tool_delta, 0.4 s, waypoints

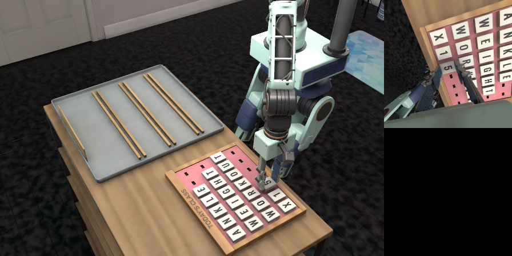R 210 899 801, 0 100 0, -86 0 -51, 41. Base. Camera 957, -1 66 75, 100 1 0

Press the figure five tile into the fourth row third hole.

R499499514500500500489 B500500500
